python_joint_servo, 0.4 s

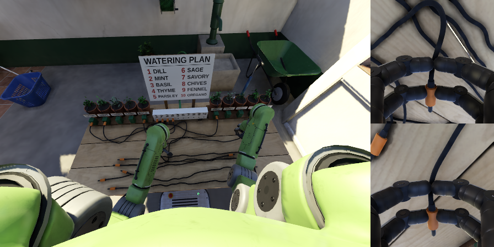R joints 28 -5 30 90 121 146 53, 427 -386 50, 3 -4 -100, 76 65 0, 0, tips 19 -8 131, 18 7 130, -18 11 129, -18 -12 129. L joints -22 -32 44 100 103 153 93, 349 144 53, 3 20 -98, -77 63 10, 0, tips 19 8 131, 18 -6 131, -18 -13 129, -18 10 129. Torso joints 728. Base. Camera 101 -5 760, 53 -3 -85, -6 -100 0
right.servo_j([0.485, -0.083, 0.515, 1.564, 2.104, 2.541, 0.920])
right.gripper.move(0.000)
right.move_thumb(0.019, -0.008, 0.131)
right.move_index(0.018, 0.007, 0.130)
right.move_middle(-0.018, 0.011, 0.129)
right.move_ring(-0.018, -0.012, 0.129)
left.servo_j([-0.378, -0.551, 0.772, 1.748, 1.797, 2.670, 1.615])
left.gripper.move(0.000)
left.move_thumb(0.019, 0.008, 0.131)
left.move_index(0.018, -0.006, 0.131)
left.move_middle(-0.018, -0.013, 0.129)
left.move_ring(-0.018, 0.010, 0.129)
torso.move(0.728)
base.move(0.000, 0.000, 0.000)

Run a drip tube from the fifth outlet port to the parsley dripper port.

right.servo_j([0.509, -0.018, 0.491, 1.495, 2.144, 2.490, 0.693])
right.move_thumb(0.019, 0.012, 0.114)
right.move_index(0.018, -0.023, 0.104)
right.move_middle(-0.018, -0.016, 0.108)
right.move_ring(-0.018, 0.017, 0.107)
left.servo_j([-0.532, -0.415, 0.841, 1.503, 1.797, 2.675, 1.488])
left.move_thumb(0.019, -0.012, 0.114)
left.move_index(0.018, 0.023, 0.105)
left.move_middle(-0.018, 0.015, 0.108)
left.move_ring(-0.018, -0.017, 0.108)
torso.move(0.731)
